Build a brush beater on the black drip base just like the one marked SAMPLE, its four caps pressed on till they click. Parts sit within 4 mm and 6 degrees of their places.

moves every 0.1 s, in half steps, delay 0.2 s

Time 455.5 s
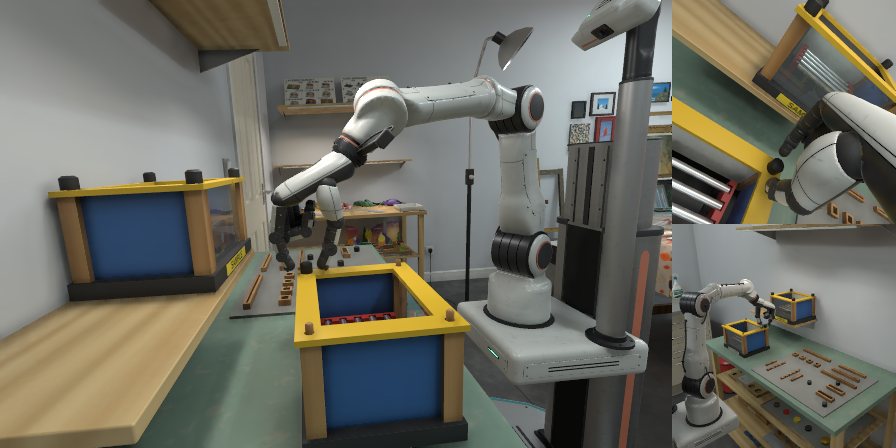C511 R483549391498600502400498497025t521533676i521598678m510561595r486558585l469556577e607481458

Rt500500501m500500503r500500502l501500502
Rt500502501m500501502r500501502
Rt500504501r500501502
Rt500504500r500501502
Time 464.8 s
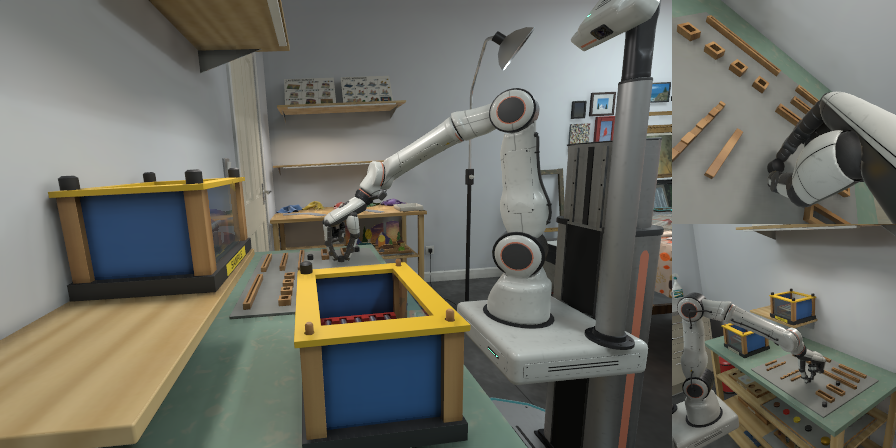C511 R500579514499600502400499497006t521546677i522585678m510563593r486559583l470558575e615480467

R493444436t501509498i501493498m500500499r500501498l500501498
R493448430498500500500t501510497i501491497m500500498r500501498
R493452428t501511497i501490497r500501498
R495456426t502512497i502489497m500500498l500501499
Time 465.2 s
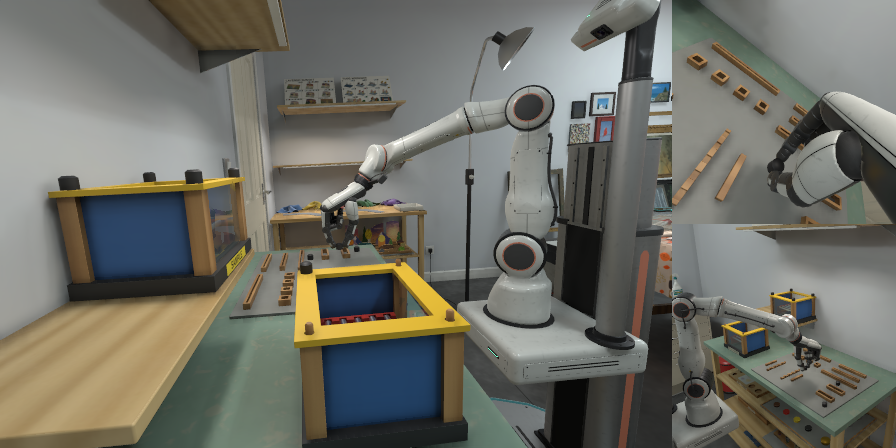C511 R499568505499600502400499497006t521547677i522585678m510563592r486560582l469559574e621480464

R494458424i502488497
R492460422
R492464422r499501499
R494466424
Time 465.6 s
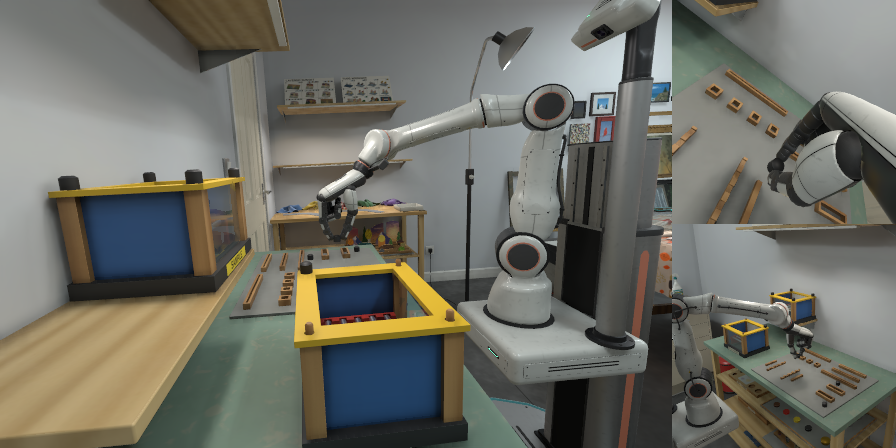C511 R497558489499600502400499498005t522548676i522585678m510563590r486561580l469560573e628480461

R494468422
R494470422
R494472420
R494474420
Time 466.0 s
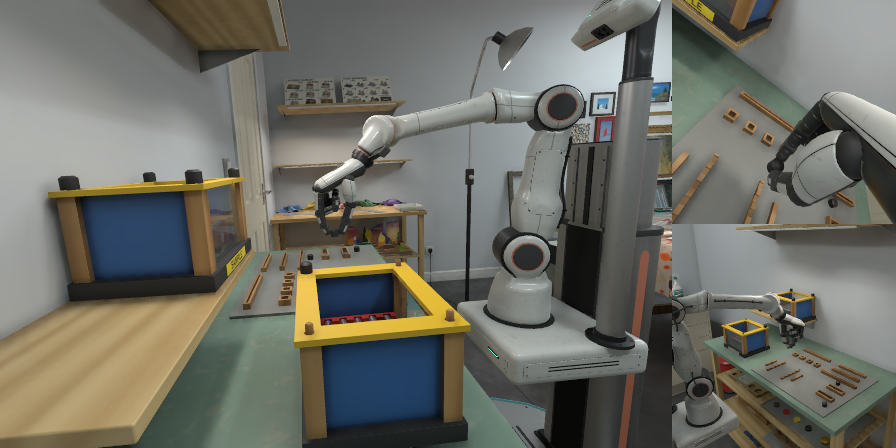C511 R496550469499600502400499498005t522547677i522585678m510563589r485561580l468560573e633481463

R494476416
R494480416
R494484418
R494486418
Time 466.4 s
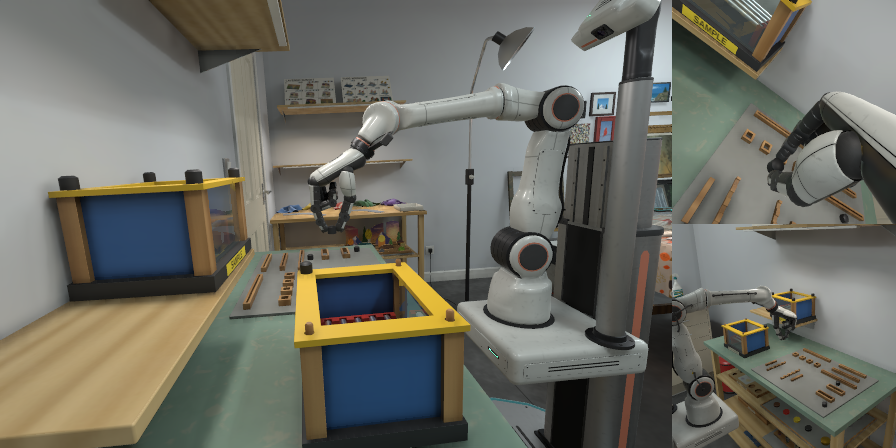C511 R494545454499600502400499498005t522547677i522584678m510563589r485561580l468560573e634481465

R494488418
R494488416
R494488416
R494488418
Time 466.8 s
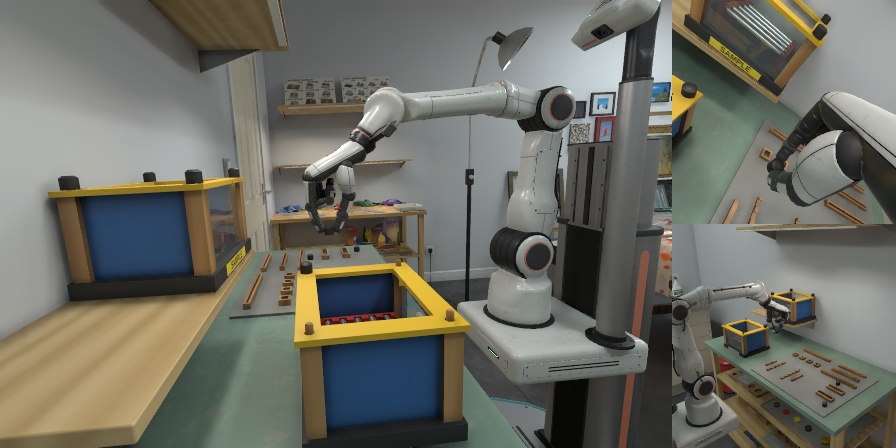C511 R493542433499600502400499498005t522547677i522584678m510563589r485561580l468560573e629480467

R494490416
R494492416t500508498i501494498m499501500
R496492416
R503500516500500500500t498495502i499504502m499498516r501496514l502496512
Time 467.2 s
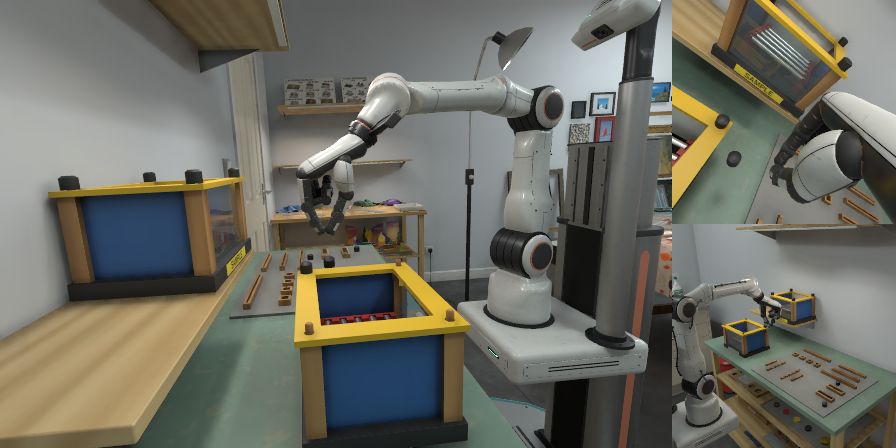C511 R491540417499600502400499498000t523556674i524575676m510563589r485561580l468560573e623480467

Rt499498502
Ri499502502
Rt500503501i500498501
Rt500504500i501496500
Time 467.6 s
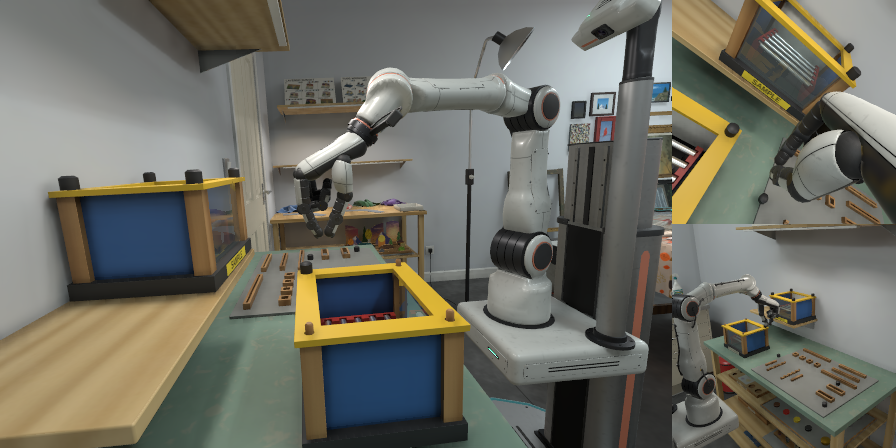C511 R491540414499600502400499498000t521554676i523578677m509561603r486557591l470556582e622480466

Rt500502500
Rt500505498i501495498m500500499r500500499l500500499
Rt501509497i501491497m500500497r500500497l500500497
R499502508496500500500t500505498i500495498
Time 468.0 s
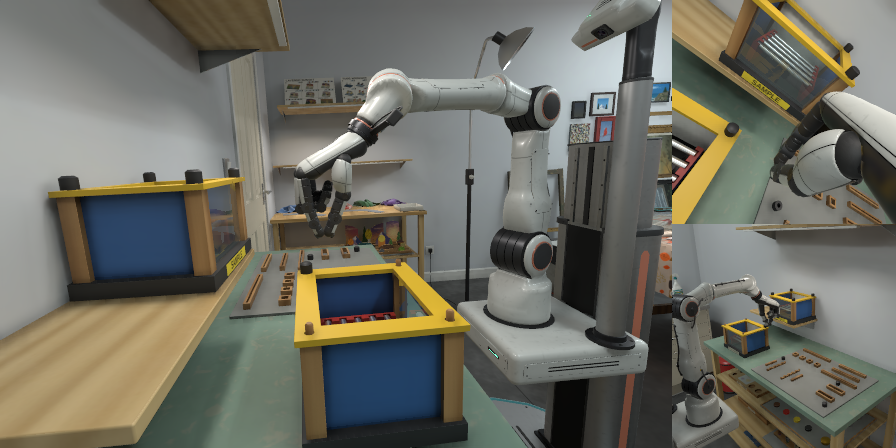C511 R491540414499600502400499498000t522557676i524576678m508562605r486557593l470556584e622480466

R497504516492500501500t500494500i499506500m500500499r500500499l500500499
R496510530488500499500t500485500i498516501m500500502r500500502l500500502
R493516541482500499500t500484501i498516501m500500503r500500503
R491526547478500500500t500486500i499513500l500500502
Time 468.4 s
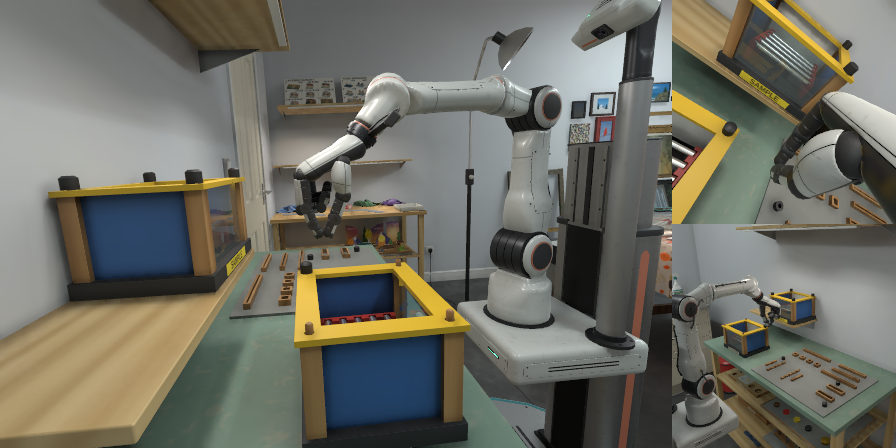C511 R490540416499600498400499498000t522555676i523578677m509562603r486557591l470556582e623480466

R492532551474500500500t500493500
R492538553474500500500
R492542553474502500500
R494548551472502500500
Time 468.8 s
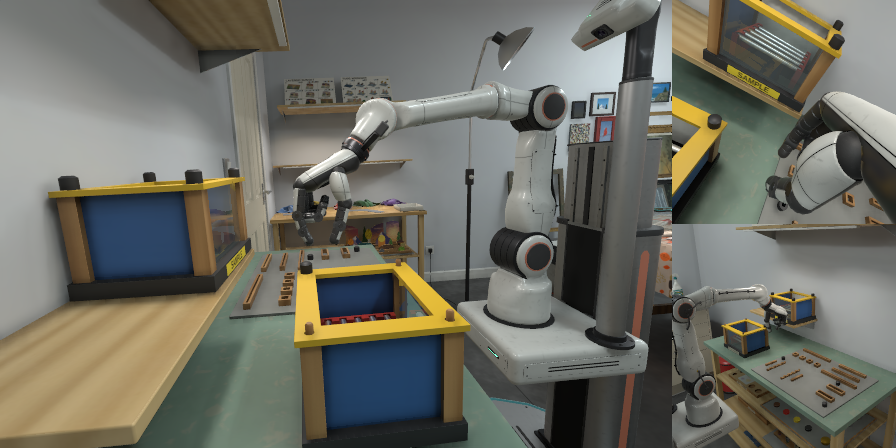C511 R488547426500598479400500497018t522539676i522594678m509562606r486557594l470556585e626480466

R494552549472502500500
R493556545474502500500
R495562542474500500500
R497564538474500500500
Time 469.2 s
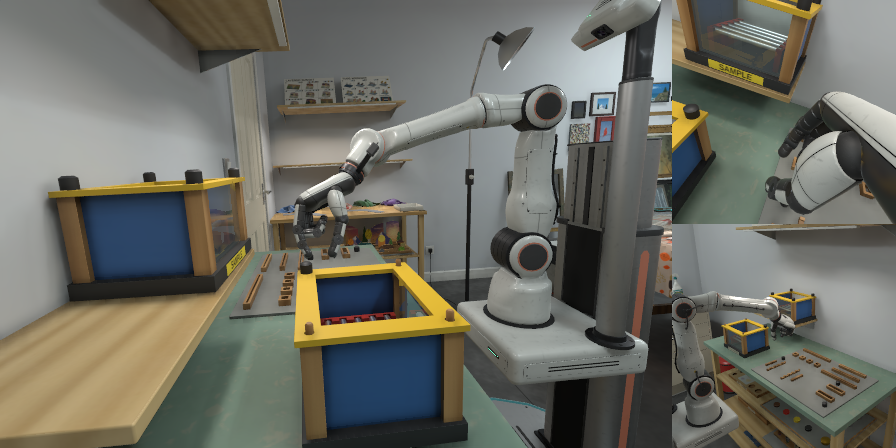C511 R487557435501591459400500498018t522538676i522594678m509562606r486557594l470556585e622480465

R499566534474502498500
R500564528478502500500
R499554520482502499500
R501542512486500499500
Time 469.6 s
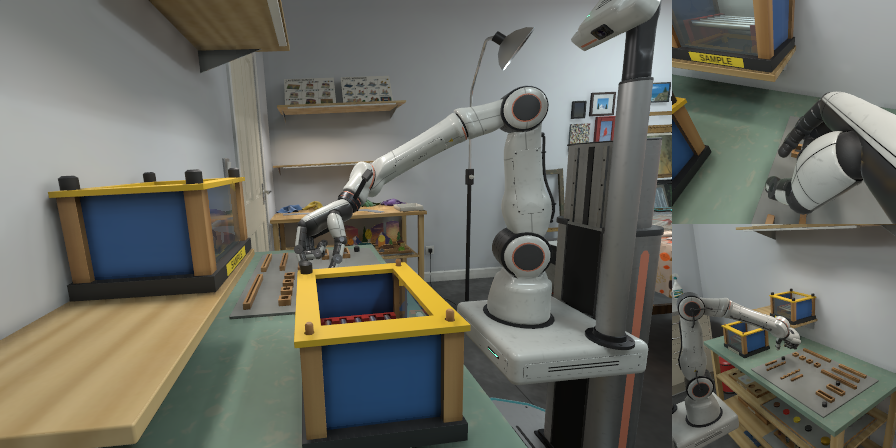C511 R486570441501582443400500498018t522538676i522594678m509562606r486557594l470556585e612480467

R501532508492500501500
R500518506496502500500
R502506502
hold
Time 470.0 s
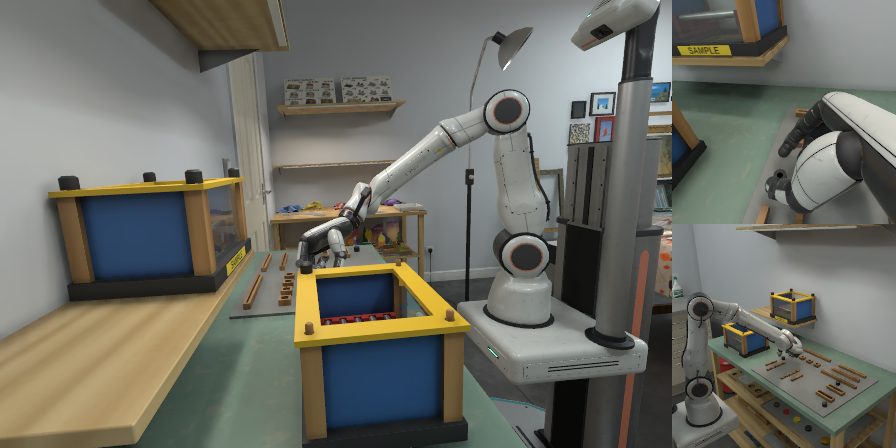C511 R486576443501577437400500498018t522538676i522594678m509562606r486557594l470556585e606481469

hold
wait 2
R500502500
R500506498500498500500
R502508498
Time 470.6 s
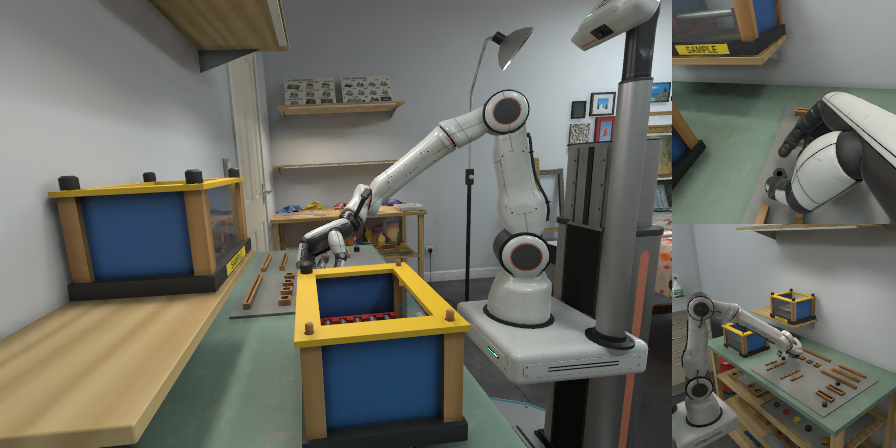C511 R486577443501577437400500499018t522538676i522594678m509562606r486557594l470556585e606481469

R502508500
R502510500
R500510500
R500510500
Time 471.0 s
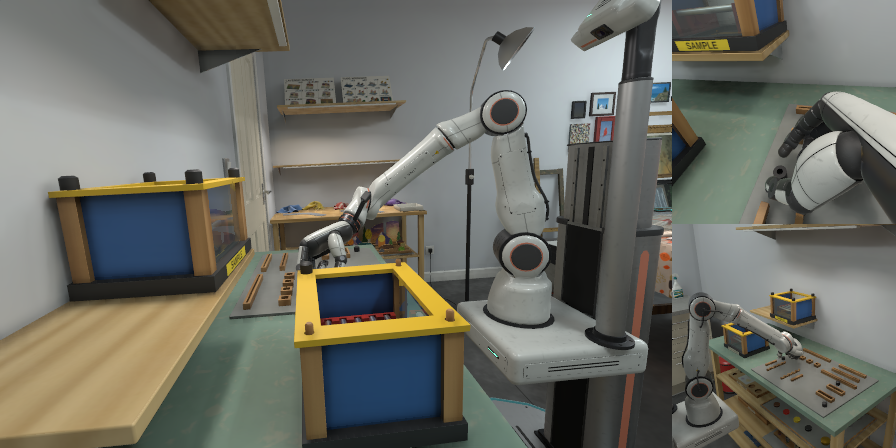C511 R486579443501577437400500498018t522538676i522594678m509562606r486557594l470556585e604481469

R502510500
R502512500
R502510500
R502508500
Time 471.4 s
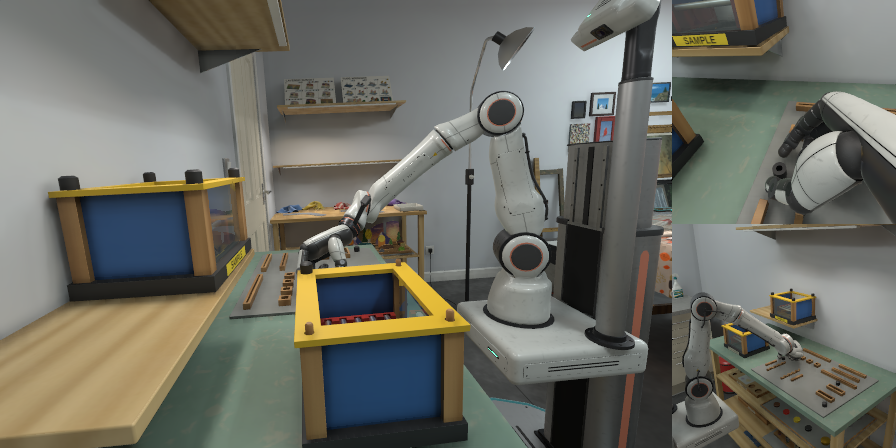C511 R486582443501577437400500498018t522538676i522594678m509562606r486557594l470556585e603481470

R502506502
R500504502
R500504500
R502498500t498500500
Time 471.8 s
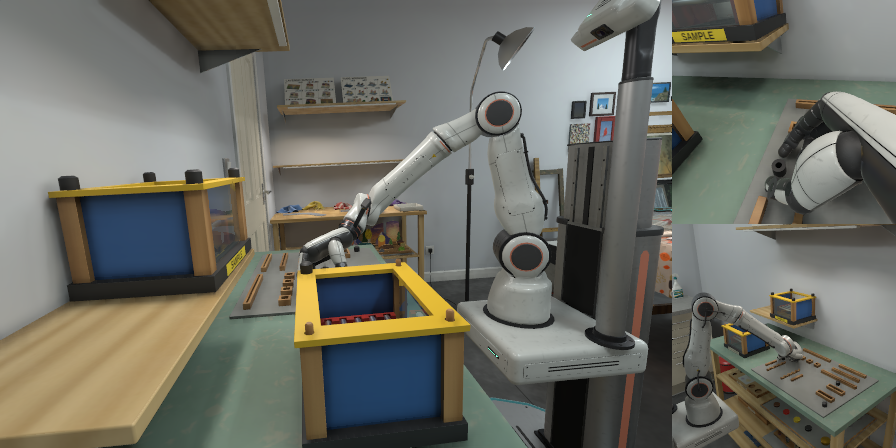C511 R486583443501577436400500498018t523538676i522594678m509562606r486557594l470556585e602481470

hold
Rt497500500
hold
hold
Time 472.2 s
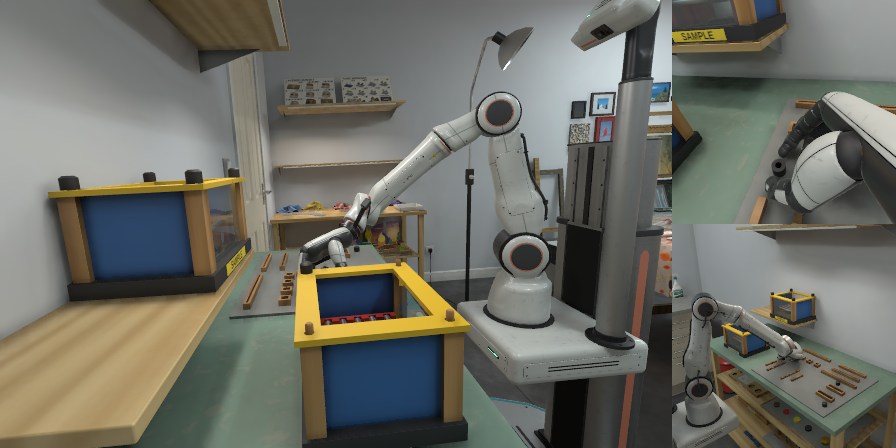C511 R486583443501577437400500498018t522538676i522594678m509562606r486557594l470556585e602481470

hold
Rt499504500i499497500
hold
R500498500t500504500i500496500
Rt499504500i500496500
Rt499504500i500496500
Rt499504500i500496500
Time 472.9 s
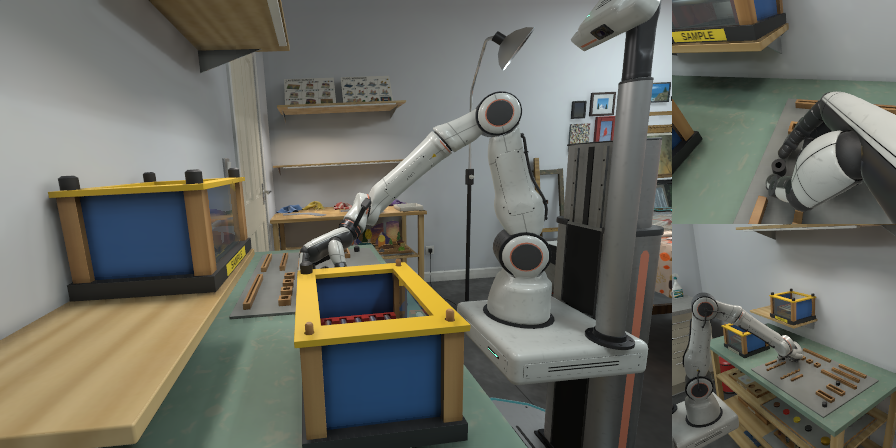C511 R486583443501577437400500498012t522542676i522591678m509562605r486557594l470556585e602481470

Rt500504500i501495500
Rt500504500i500495500
Rt500502499i500498499
Rt500505498i500495498m500500497r500500497l500500498
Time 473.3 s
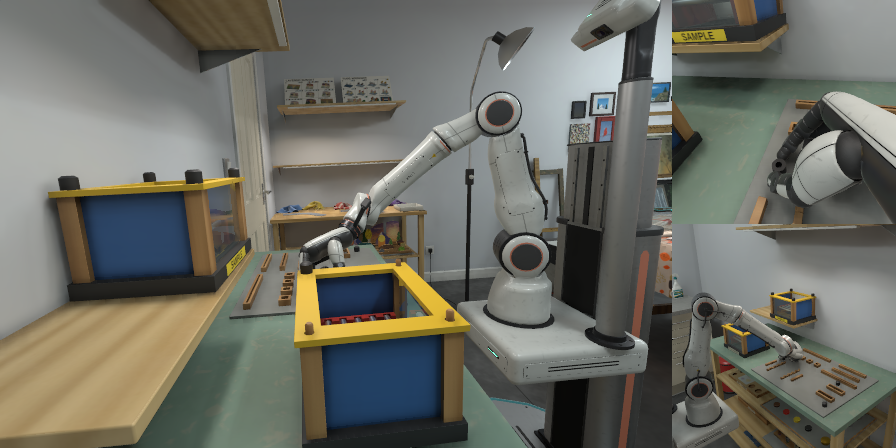C511 R486583443501577437400500498006t521546677i522586678m509562605r486557594l470556585e602481470

Rt501506498i501495498m500499495r500500496l501500496
Rt500504499i500498499m500500495r500500496
Rt500503499m500500495r500500496l501501496
Rm500500496r499501496
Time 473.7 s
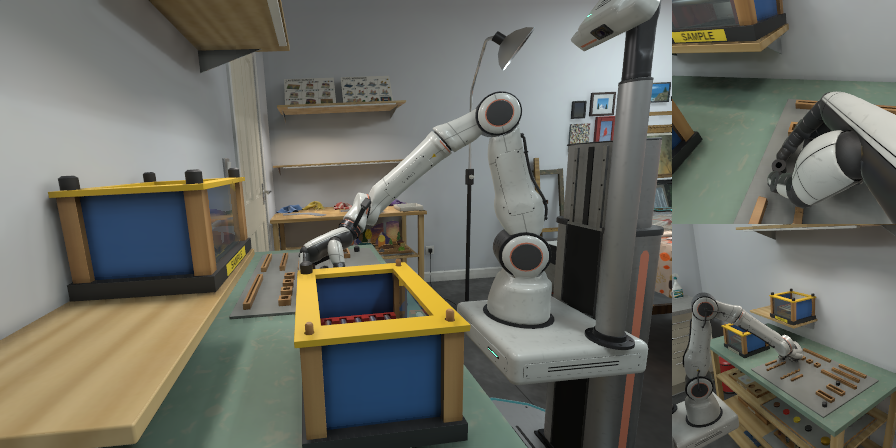C511 R486583443501577437400500498005t522547676i522585678m509561602r486557590l470556582e602481470

Rm500500497l500501498
hold
hold
hold
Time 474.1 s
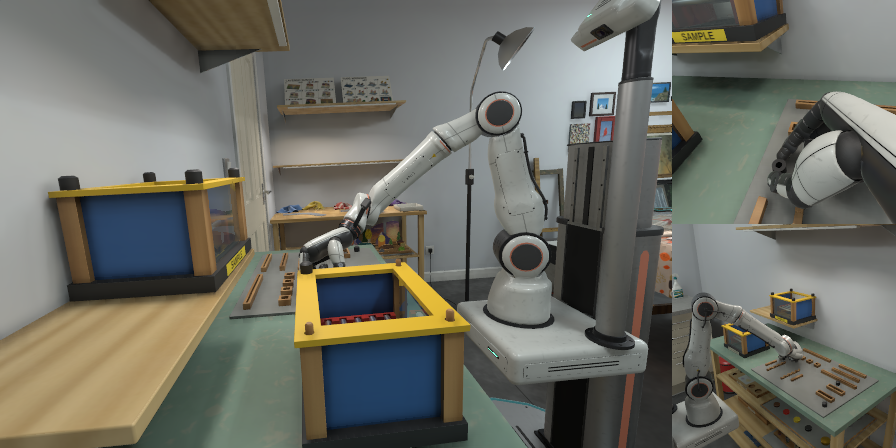C511 R486583443501577437400500498006t521546676i522586678m509562597r486558586l470557578e602481470

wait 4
R502498500
R502494500
R502492500
R500492502
R500492502
R500490500
R502490500
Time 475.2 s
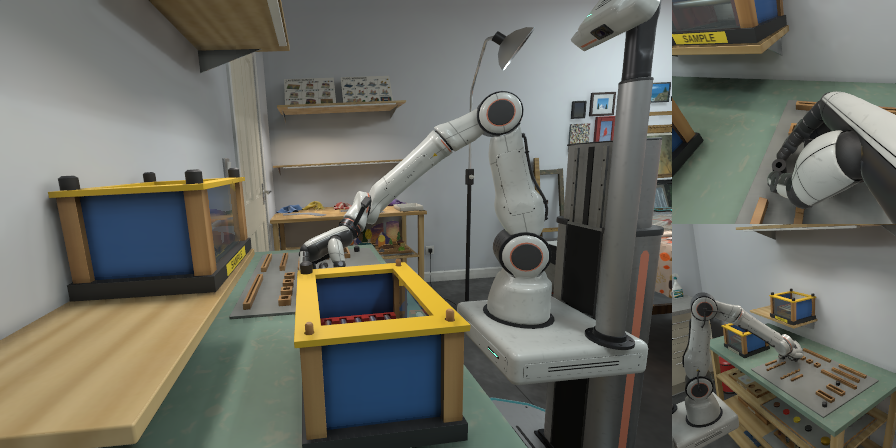C511 R486581443501577437400500498006t521546676i522586678m509562597r486558586l470557578e603481470

R502492500
hold
hold
hold
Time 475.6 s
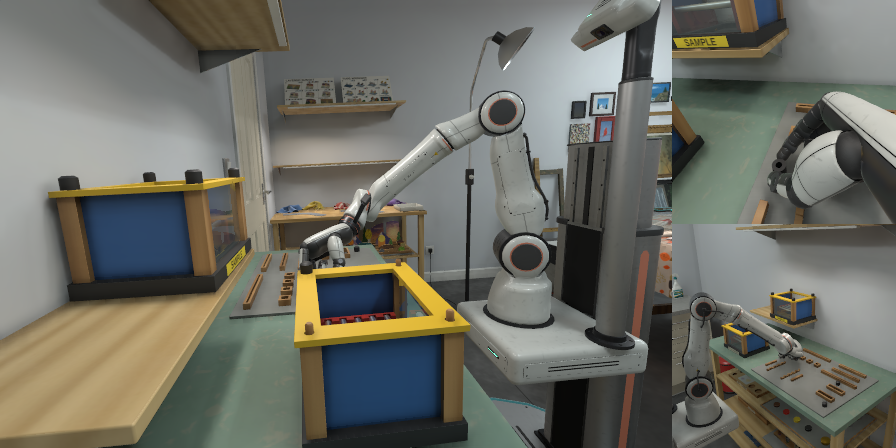C511 R486580443501577437400500498006t521546676i522586678m509562597r486558586l470557578e604481469

Rt500504499i500497499m500500499r500501499l500500499
R502498500t500505499m500500498r500501498l500500498
Ri500496499m500500497r500501498
Rr500501498l500501498
Rm500500498
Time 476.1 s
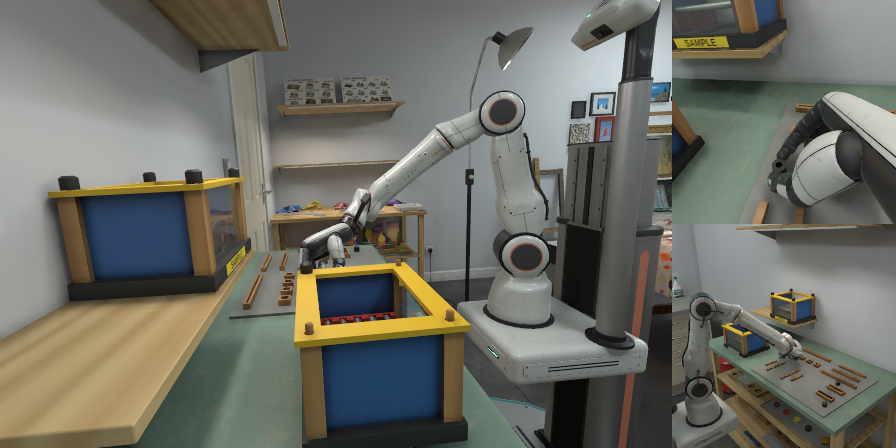C511 R486580443501577437400500498006t521547676i522586677m509562595r486559584l469557576e604481469

Rr500501499
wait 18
R496492504504500500500
R492484507508500499500
R487476511512500501500t501505499m500501499r500500499
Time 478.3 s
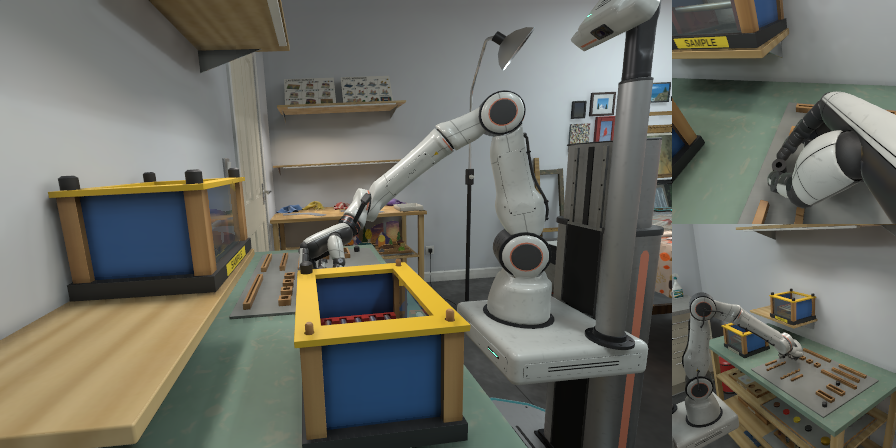C511 R486579443502578437400500498006t521547676i522586678m509563593r486560583l469558575e604481469

R483474513516500503500
R477480518520500503500m500500499
R472484522524500500500t500504499
R470488522526500502500
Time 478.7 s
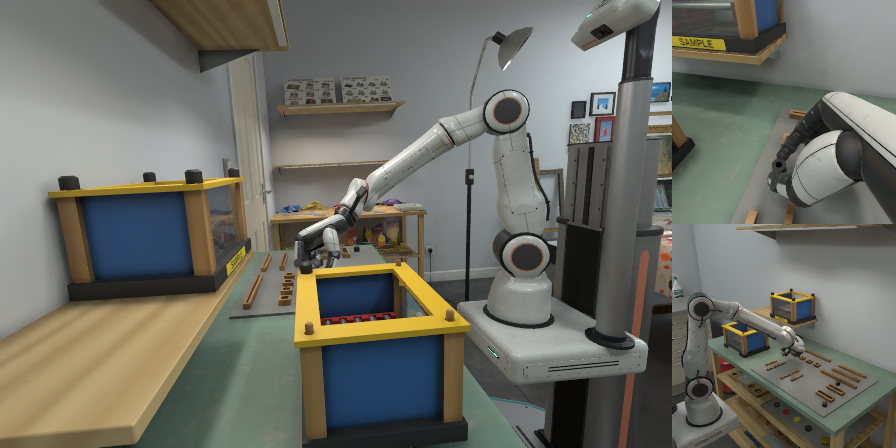C511 R482576446501584445400499498006t522547676i522586678m509563593r486560582l469558575e606481468

R471490520528500502500t500506499i501495499l501500499
R471492520526500502500t500507498i501494498m500500498r500501498
R471492520526500504500t500508498i501492498m500501498l500501498
R471494520526500504500t501507498i501494498m500501498r499501498
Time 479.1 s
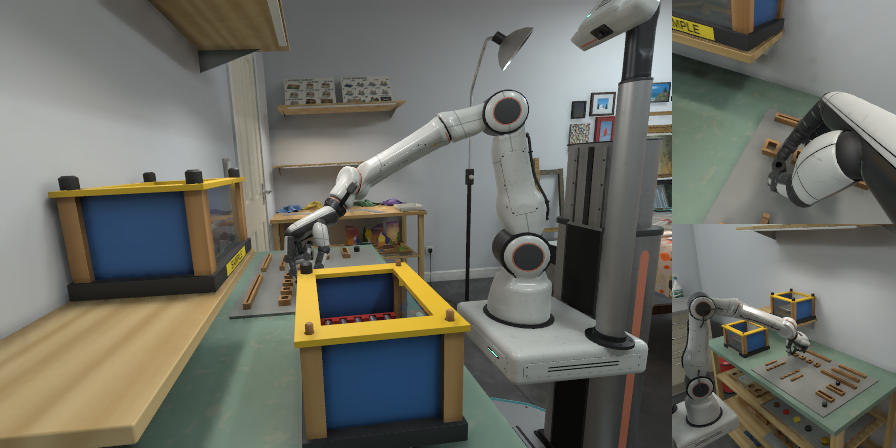C511 R475575452500594465400500497006t522547676i522586678m509563592r486560582l469558574e604481468

R473494518528502502500t501508498i501493498
R473496518528502502500t500509498i501491498m500500499
R471496518526500504500t500510497i501490497r500501499
R471496520526500504500t500509497i501491497l501500499
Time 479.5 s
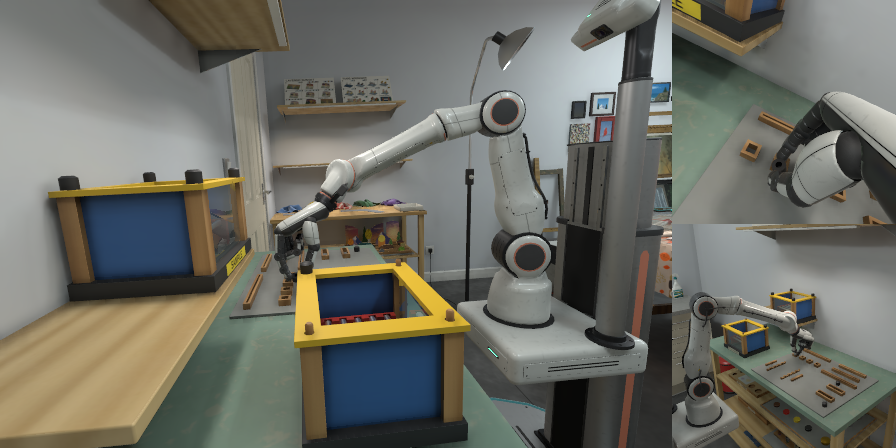C511 R469576457499598482400499498006t522547676i522586678m509564590r485561580l469559573e602481467

R475496518526500502500t501510497i501490497
R475498518528500502500t501511497
R475500518528500502500
R477500518526500502500
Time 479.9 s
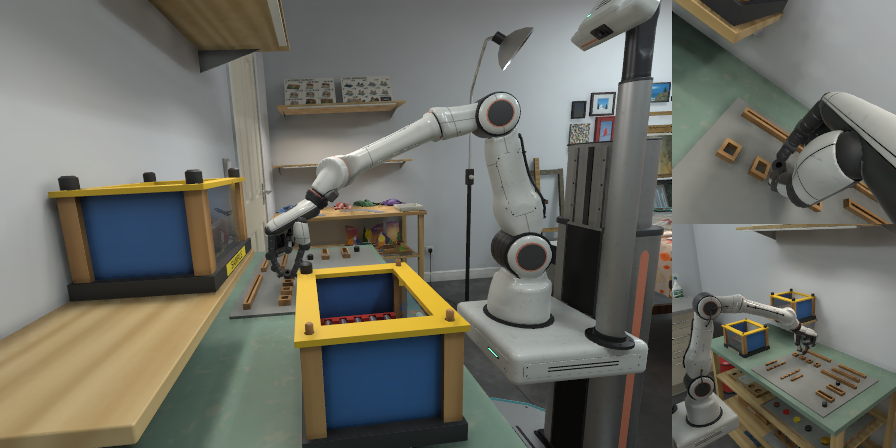C511 R462576463498600504400498497005t521548676i522585678m510564589r486561579l469559572e597482466

R477498516526500502500
R477500516528500502500
R479500516528500504500
R481502517528500504500
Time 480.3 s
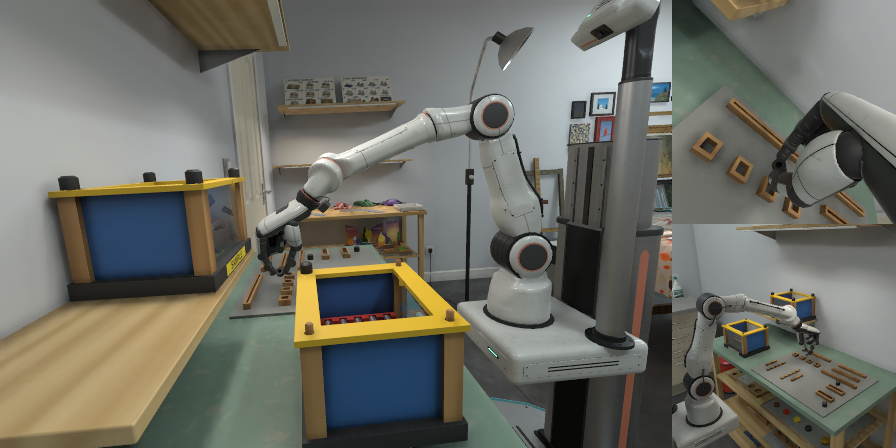C511 R457577468497598521400497497005t521548676i522585678m510564589r486561579l469559572e594483466

R481502515526498502500
R479504516526500502500
R481504517528500502500
R481504517528500502500
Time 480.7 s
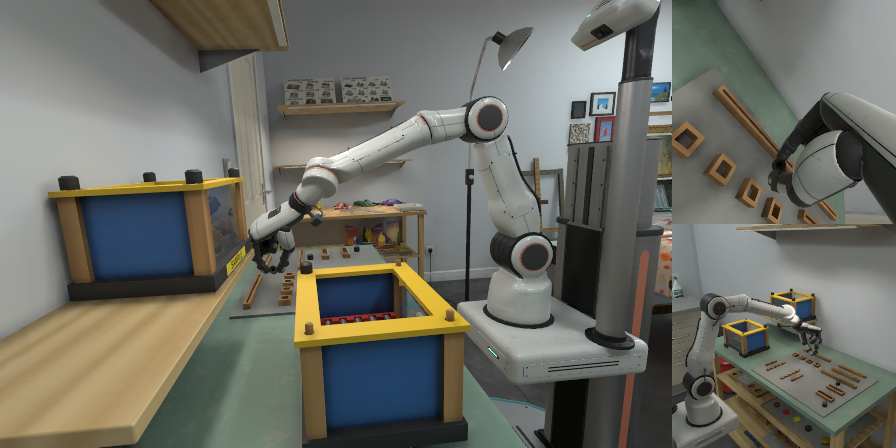C511 R451578474495591542400496496005t521548676i522585678m510564589r486561579l469559572e588485463

R481504515528500502500
R479508516528500502500
R479510518528500502500
R479510520526500502500
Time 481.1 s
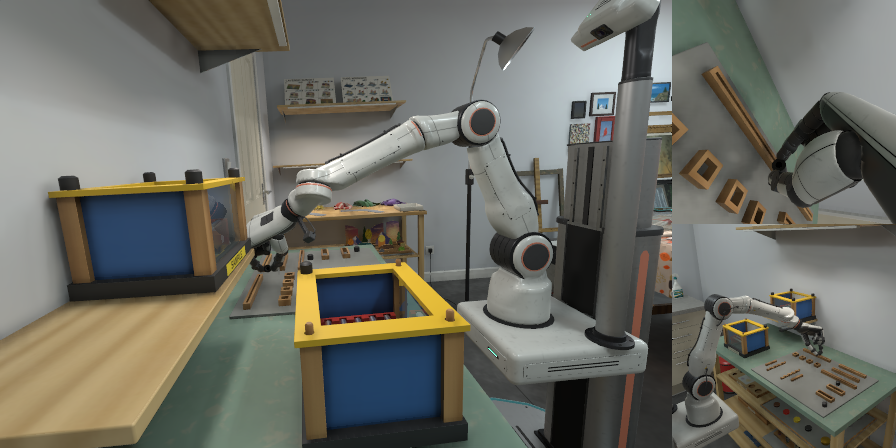C511 R446580479494580559400496495005t521548676i522585678m510564589r486561579l469559572e582488461

R480512522526500502500
R481516519524498502500
R483518515518496503500
R489514513512496501500
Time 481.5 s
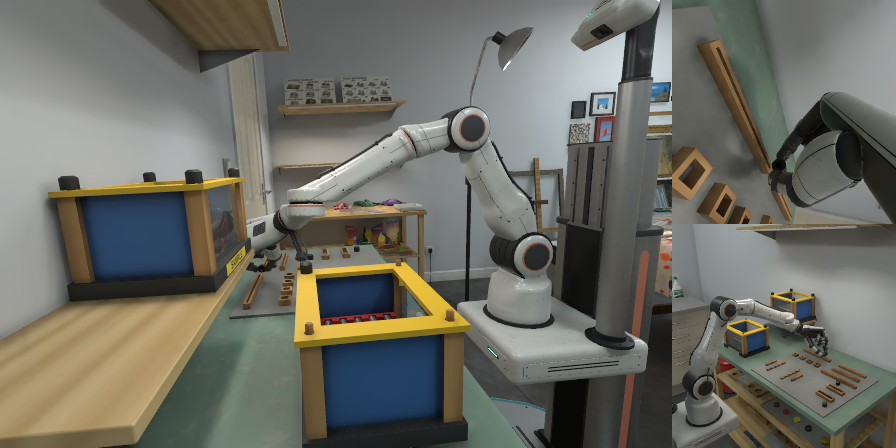C511 R440582484493568573400496494005t521548676i522585678m510564589r486561579l469559572e575491459

R493510509508498501500t501509498i501491498
R498506504t501505499i501495499
Rt501503499i501496499m500500501r500500501l500500501
Rm500500502r500499501l501499502
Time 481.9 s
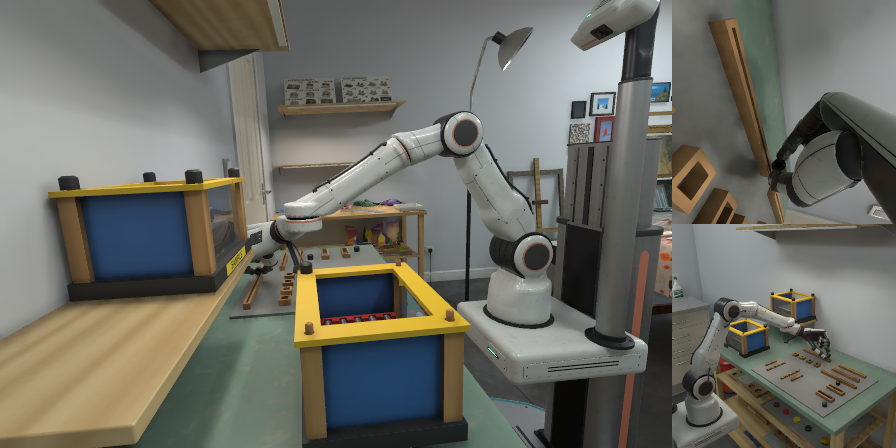C511 R438585487492563577400496493006t521548676i522586678m510564589r486561579l469559572e572493459

Rm500499502r500499502
Rt500505499
R502498502502500500500
hold
hold
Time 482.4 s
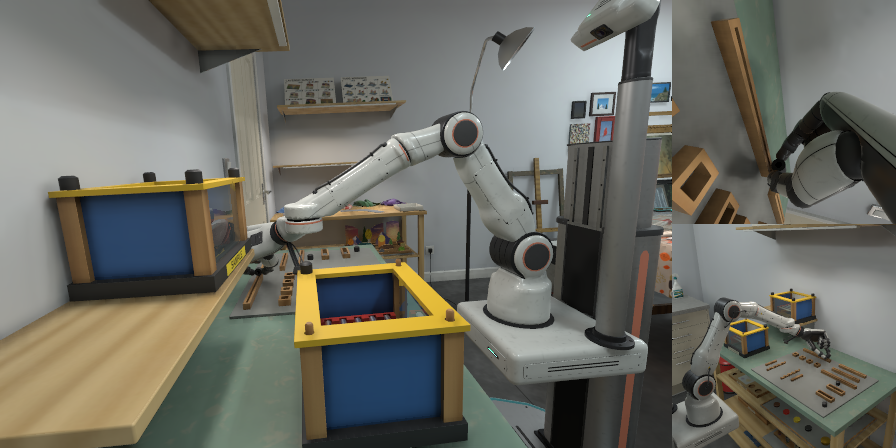C511 R438585487491563577400496492006t522547676i523586678m510563591r486560582l469558574e572493459

hold
hold
R502498502
hold
hold
R502498502
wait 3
R502500500
R500502500
R500504500
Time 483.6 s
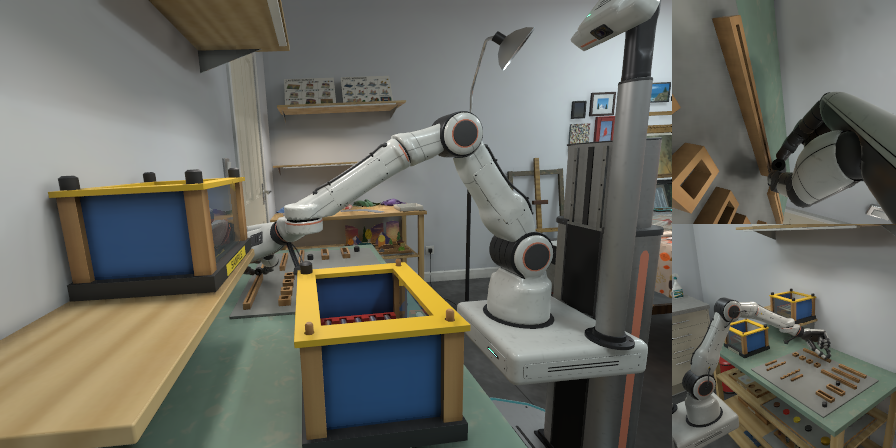C511 R438585487491562578400496492006t522547676i523586678m510563591r486560582l469558574e572493459

R502502502
R502502502
hold
hold
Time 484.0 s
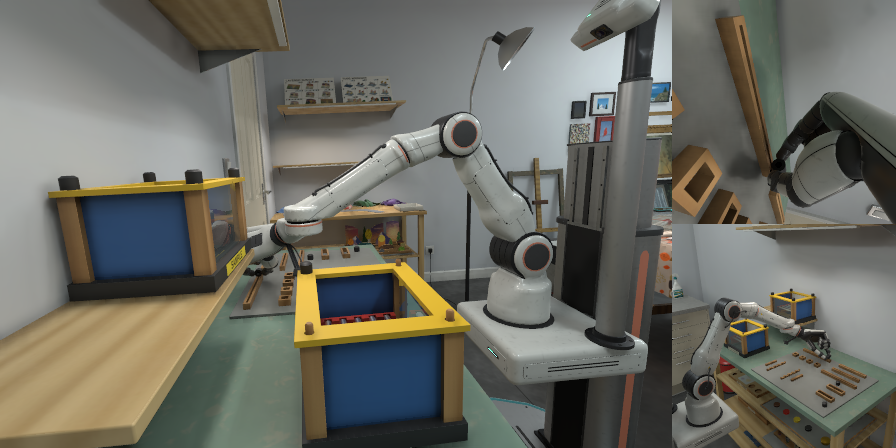C511 R438586487491562578400496492006t522547676i523586678m510563591r486560582l469558574e572493459

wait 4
Rt500502499i500498499
Rt501500500i500499500
Rt500499500i500501500
Rt500498500i500502500
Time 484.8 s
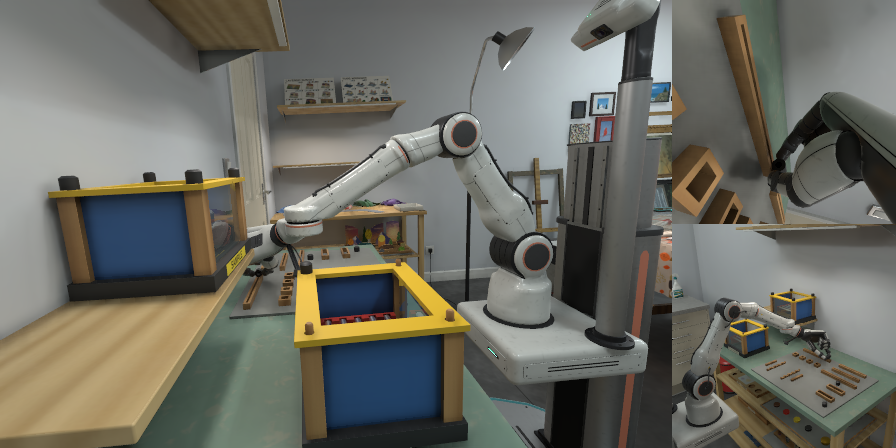C511 R438586487491562578400496492006t521547676i522586678m510563591r486560582l469558574e572493459

Rt500498500i500503500
Rt500497500i500503500
Rt500494500i499506500m500498504r500498504l501498503
Rm500499507r500497505l500498505
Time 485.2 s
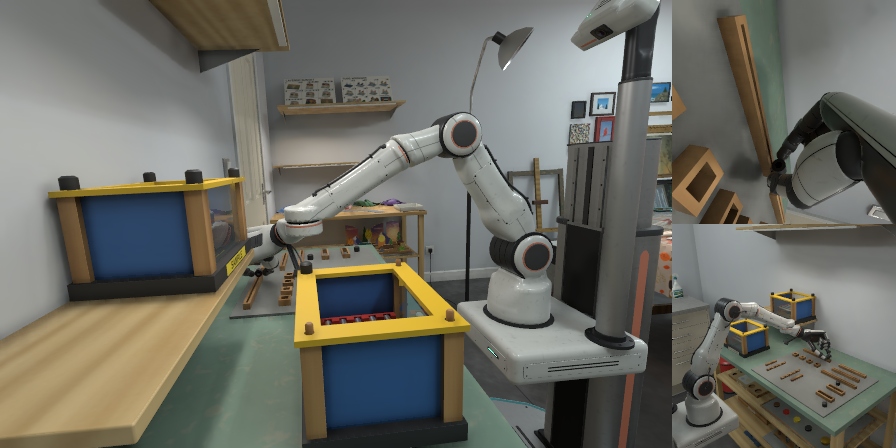C511 R438586487491562578400496492010t521544676i523589678m510563591r486560582l469558574e572493459

Rm499500505r500496505
Rm499500503r500498505
Rt500499500m500500503r500500503l501500502
Rm500500503r500500503l501500502
